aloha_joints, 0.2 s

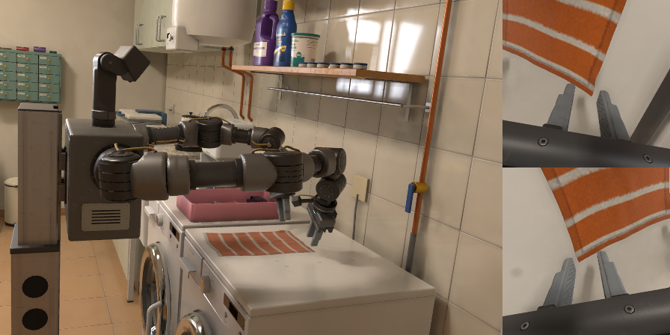R joints 96 17 -94 56 -72 23 139, 673 -128 899, 4 41 -91, 10 90 42, 30. L joints 98 9 -103 48 -69 31 137, 681 89 899, 1 -42 -91, -3 91 -42, 30. Torso joints 637. Base. Camera -90 -1402 1375, 38 91 -18, 92 -37 8
[1.707, 0.164, -1.792, 0.835, -1.198, 0.547, 2.387, 0.27, 1.668, 0.304, -1.645, 0.976, -1.263, 0.398, 2.428, 0.27, 0.637, 0.000, 0.000, 0.000]

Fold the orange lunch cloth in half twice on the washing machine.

[1.756, 0.114, -1.834, 0.797, -1.249, 0.573, 2.389, 0.27, 1.739, 0.264, -1.729, 0.975, -1.271, 0.442, 2.471, 0.27, 0.637, 0.000, 0.000, 0.000]
